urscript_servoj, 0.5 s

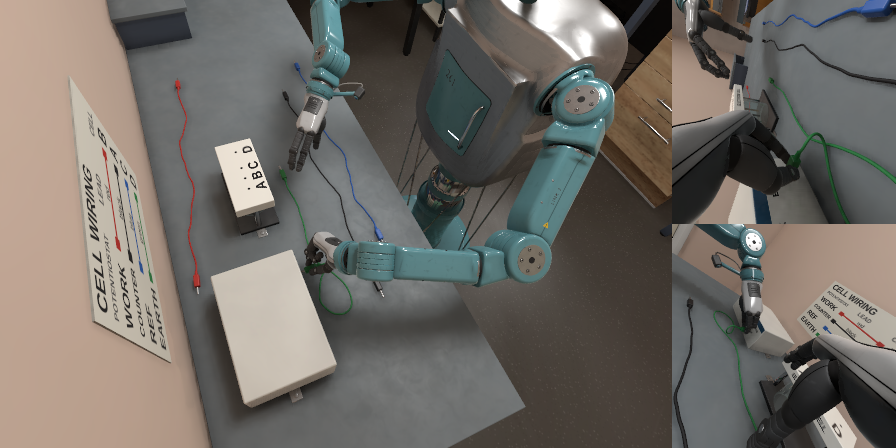R joints 84 36 -90 109 -140 39 -132, 526 -11 1003, 24 24 -94, 66 67 34, 96, tips 15 -12 123, 21 106 124, 4 106 125. L joints 54 39 -40 77 82 -62 -82, 606 237 928, 48 2 -88, -4 100 0, 0, tips 15 -37 124, 16 -58 125, 6 -45 63. Torso joints 330. Base. Camera 725 553 1711, -24 -44 -87, -92 38 6
servoj([1.4624, 0.6338, -1.5694, 1.9036, -2.4509, 0.6876, -2.3084]) # right
rq_move(0) # right
set_thumb([0.015, -0.012, 0.123]) # right
set_index([0.021, 0.106, 0.124]) # right
set_middle([0.004, 0.106, 0.125]) # right
servoj([0.9354, 0.6775, -0.7031, 1.3405, 1.4244, -1.0869, -1.4292]) # left
rq_move(255) # left
set_thumb([0.015, -0.037, 0.124]) # left
set_index([0.016, -0.058, 0.125]) # left
set_middle([0.006, -0.045, 0.063]) # left
set_torso([0.330])
set_base([0.000, 0.000, 0.0000])

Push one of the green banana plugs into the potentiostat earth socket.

servoj([1.4626, 0.6331, -1.5697, 1.9022, -2.4501, 0.6871, -2.3091]) # right
servoj([0.9533, 0.6606, -0.7045, 1.3005, 1.4272, -1.0920, -1.4508]) # left
set_thumb([0.019, -0.068, 0.109]) # left
set_index([0.022, -0.029, 0.109]) # left
set_middle([0.006, -0.045, 0.062]) # left
set_base([0.000, 0.000, -0.0001])
